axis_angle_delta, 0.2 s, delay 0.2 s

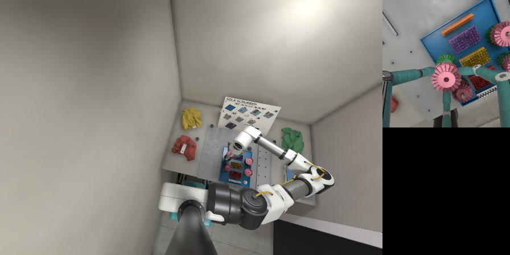R 338 -230 944, -1 -1 -100, -90 -44 1, 46, tips 0 -29 198, 25 16 199, -25 16 199. Base. Camera 32 -1 2032, 40 7 -92, 16 -99 -1

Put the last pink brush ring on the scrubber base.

position: 0.1 -0.2 -0.4; rotation: -0.94 -0.13 0.32 0.1; gripper: 3.2; thumb: 0.0 2.7 -0.8; index: -3.4 -2.1 -1.4; middle: 3.4 -2.1 -1.4
base: 0.0 0.0 0.0
